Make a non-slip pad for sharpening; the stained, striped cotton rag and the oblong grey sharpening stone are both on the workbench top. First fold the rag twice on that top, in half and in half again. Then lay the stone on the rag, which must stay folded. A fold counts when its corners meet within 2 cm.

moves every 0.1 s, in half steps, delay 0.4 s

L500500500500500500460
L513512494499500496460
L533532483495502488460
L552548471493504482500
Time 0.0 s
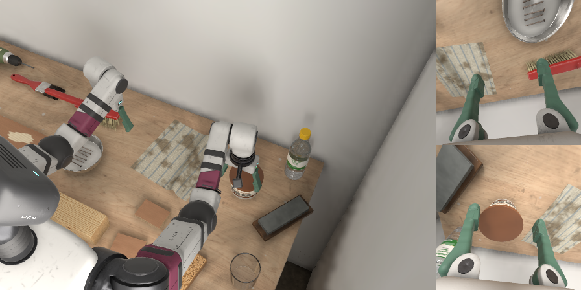C555 R519777415500600500410500543100e491730362 L424766461500600500410500543100e400728407

L567556464492502478500
L571556457490500477460
L572556452489500475460
L564548455489498478460
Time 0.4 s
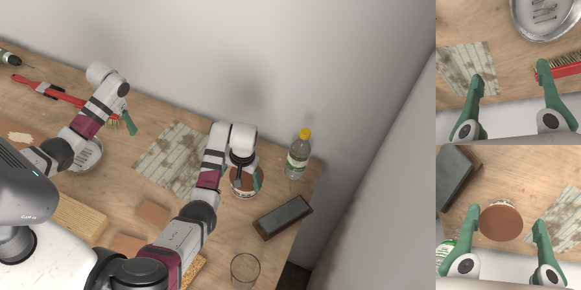C555 R519777415500600500410500543100e491730362 L428771459505600497410506544099e401729406

L551538461489498481460
L537522473493498485460
L520512486498498491464
L508506493
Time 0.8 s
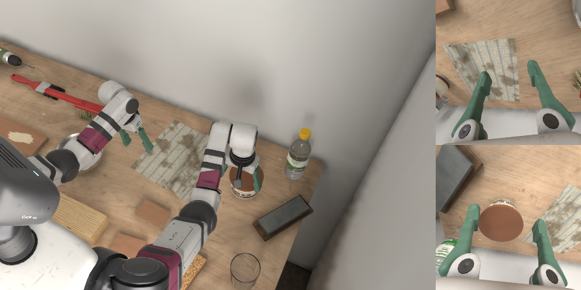C555 R520777415500600500410500543100e491730362 L444783449522597489413525543066e404733400

hold
hold
hold
L500502500
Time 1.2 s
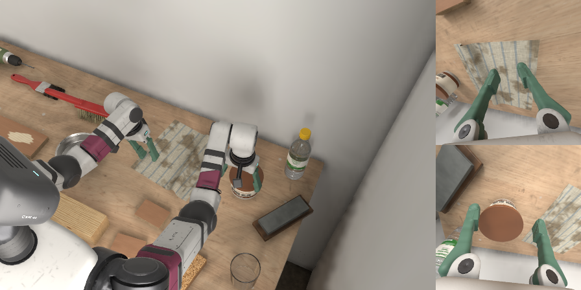C555 R520777415500600500410500543100e491730362 L451788444531594485415534540030e405735397

L500520500
L498538501
L498542501
L499534498
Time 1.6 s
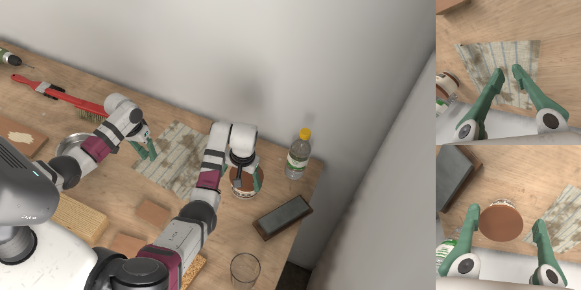C555 R519777415500600500410500543100e491730362 L451788444531594486415534540017e405736397

L500520487498494501500
L498506476496486501500
L496502464493480504500
L498502457493478504500
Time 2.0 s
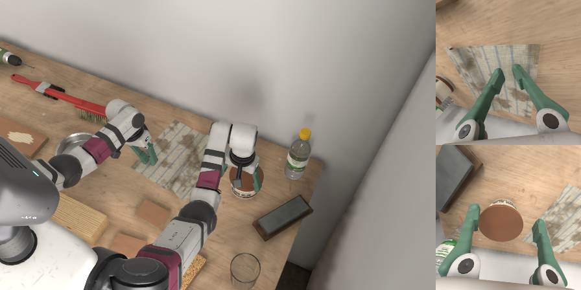C555 R520777415500600500410500543100e491730362 L451795444531594485415534540017e406735398

L498502454490476503500
L496502453490474503500
L496502459493476504500
L497502466493482504500
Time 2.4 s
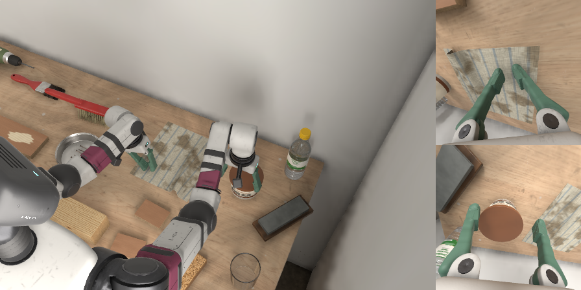C555 R519777415500600500410500543100e491730362 L450797438531594486411534530016e405739393

L499502477494490502500
L498502489496494501500
hold
L500502497
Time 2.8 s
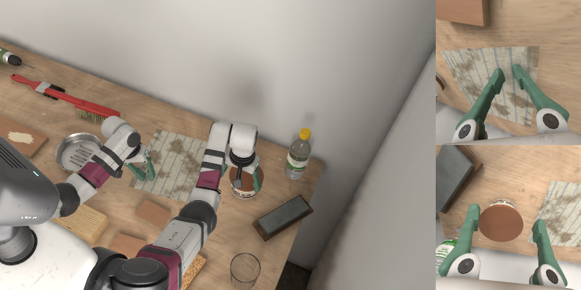C555 R519777415500600500410500543100e491730362 L449797430531594486406533512016e404746383

hold
hold
R480502496490496501481 L499482498494502502500
R460504490479492503460 L497460503491504505512
R441504487470488505460 L487444519507512502500
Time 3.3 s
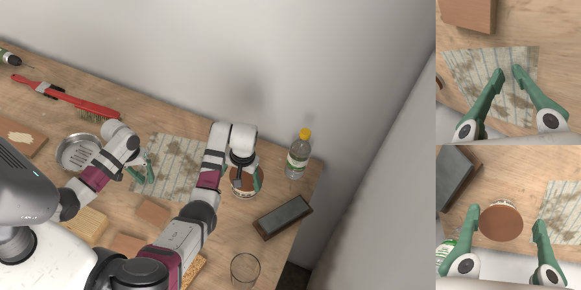C555 R520777415500600500410500543100e491730362 L449797428531594486406532507016e405747381

R427506486464484504460 L475438535524520498525
R419504483465482499460 L465438546537528494500
R416500479468482493461 L462438554546532492524
R429500482475484492500 L457438558547536494500
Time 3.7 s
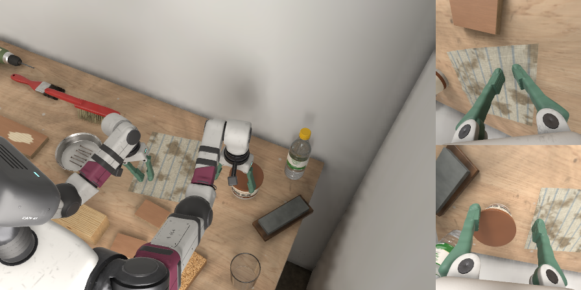C555 R514777414499599489408503539095e488729364 L449791428528594483405530509017e405746383

R447500487482486492500 L457440561543538498500
R469500492490492495500 L457444563536540506500
R485500497496496498500 L457452566529540515500
L463466558518534524500
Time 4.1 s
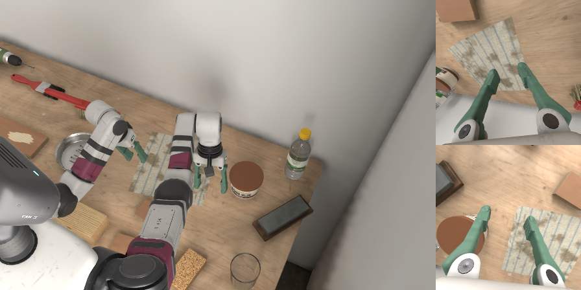C555 R496778410503594465404513525061e477721372 L441777439532595505412528537041e403747383

L471480546511528528500
L482490528507518520500
L490494513503508513500
hold
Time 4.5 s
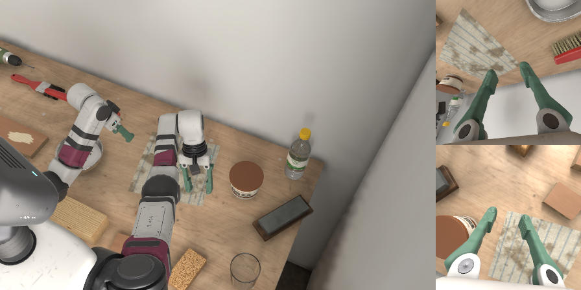C555 R490778409509591459403517518044e470719373 L432766453529594519426510567044e396745392

hold
hold
hold
R500502500 L500502500
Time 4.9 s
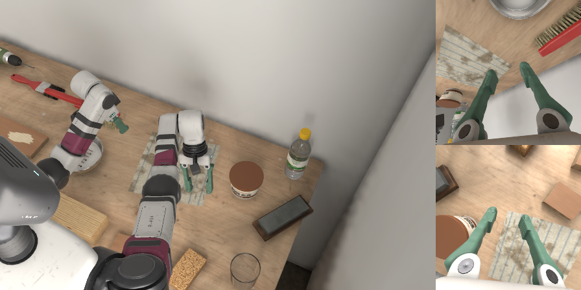C555 R490778409508591459403517518044e470719373 L428764458519596519434498576044e397740398

R500510500e500508500 L500510500e499512498
R499526498e500526500 L500526500e500528500
R500540500e501536502 L500540500e499540498
R500546500e500536503 L500546500e499544498
R501540502e500536503 L501540502e500540500
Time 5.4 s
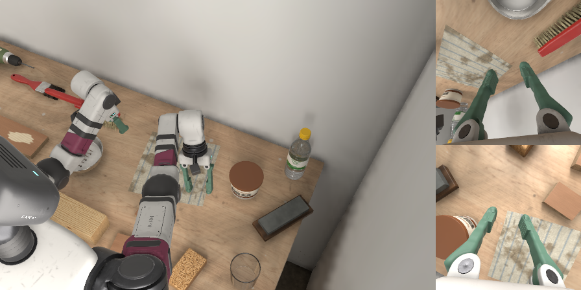C555 R490779409508591459403517518044e470719373 L428764458519596519434497575044e397740398

R500526500e500538500 L500526500e500534503
R500510500500500500500e500522500
Re500504500
hold
